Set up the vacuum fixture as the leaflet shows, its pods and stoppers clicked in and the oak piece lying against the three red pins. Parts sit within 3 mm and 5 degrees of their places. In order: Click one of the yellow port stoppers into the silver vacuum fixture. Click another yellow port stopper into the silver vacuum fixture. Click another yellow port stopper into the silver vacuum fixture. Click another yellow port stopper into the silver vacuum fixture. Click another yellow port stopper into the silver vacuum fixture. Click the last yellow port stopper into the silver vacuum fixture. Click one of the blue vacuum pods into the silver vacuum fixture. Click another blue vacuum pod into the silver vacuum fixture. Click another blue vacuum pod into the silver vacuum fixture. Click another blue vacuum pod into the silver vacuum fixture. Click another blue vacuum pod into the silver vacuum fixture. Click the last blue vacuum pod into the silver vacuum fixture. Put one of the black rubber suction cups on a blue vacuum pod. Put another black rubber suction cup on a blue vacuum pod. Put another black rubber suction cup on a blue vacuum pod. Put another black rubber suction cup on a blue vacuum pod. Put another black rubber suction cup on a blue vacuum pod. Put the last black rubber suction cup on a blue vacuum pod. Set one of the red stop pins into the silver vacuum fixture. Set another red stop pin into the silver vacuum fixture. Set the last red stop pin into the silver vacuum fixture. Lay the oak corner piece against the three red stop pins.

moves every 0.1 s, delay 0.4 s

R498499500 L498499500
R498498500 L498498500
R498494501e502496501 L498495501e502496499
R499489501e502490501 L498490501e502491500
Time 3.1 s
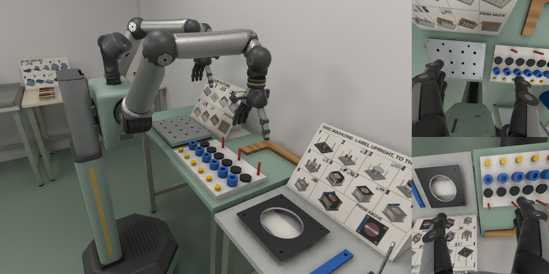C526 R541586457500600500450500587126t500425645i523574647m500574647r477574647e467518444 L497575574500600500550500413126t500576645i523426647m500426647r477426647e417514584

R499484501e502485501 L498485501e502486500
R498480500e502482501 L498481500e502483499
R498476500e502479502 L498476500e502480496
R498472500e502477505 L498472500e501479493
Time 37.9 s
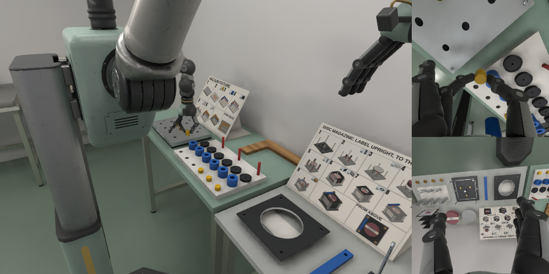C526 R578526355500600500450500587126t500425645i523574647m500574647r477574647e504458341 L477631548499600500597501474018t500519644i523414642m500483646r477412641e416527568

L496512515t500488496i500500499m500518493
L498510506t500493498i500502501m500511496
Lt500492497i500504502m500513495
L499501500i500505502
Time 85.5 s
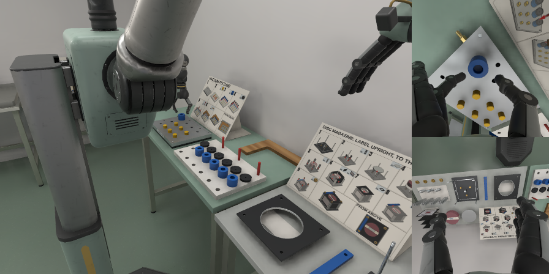C526 R578526356500600500450500587126t500425645i523574647m500574647r477574647e504458342 L464632620499600500597501474055t500537645i523400632m500464646r477403634e419530568

L516500447r500497497e503497500
L516499446r500499499e505499501
L515499445e509501501
L515500446e514501500
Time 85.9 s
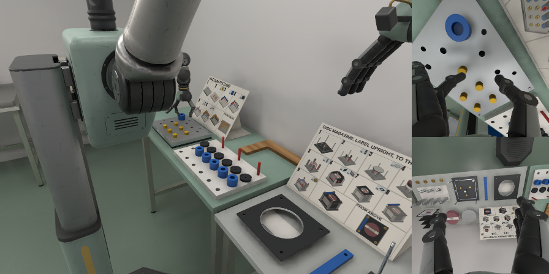C526 R578526355500600500450500587126t500425645i523574647m500574647r477574647e504458342 L470630598499600501597501474054t500537645i523400631m500464646r477400631e410528569

L515500445499500499500e517501499
L514500447e520502499
L514498447e524501498
L515499446e529502497
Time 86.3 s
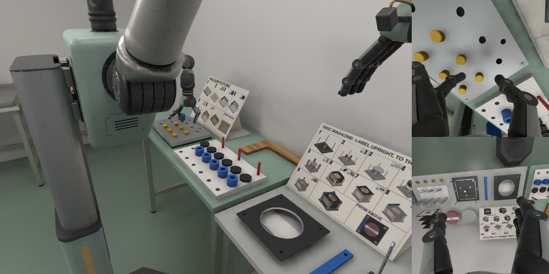C526 R578526355500600500450500587126t500425645i523574647m500574647r477574647e504458342 L477630575499600501597501474054t500537645i523400631m500464646r477397629e411527569

L515499446e534503495
L516500446e538503493
L515503448
L511509457
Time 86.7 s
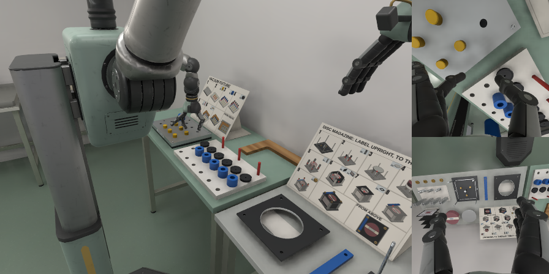C526 R578526355500600500450500587126t500425645i523574647m500574647r477574647e504457341 L484630552500600500597500474054t500537645i523400631m500464646r477397629e419527568

L509511466
L504513480
L501513492
L499508498
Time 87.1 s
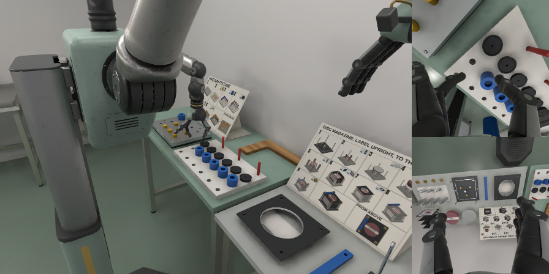C526 R578526355500600500450500587126t500425645i523574647m500574647r477574647e504458342 L491631529500600501597500474054t500537645i523400631m500464646r477397629e435529565

hold
hold
hold
hold
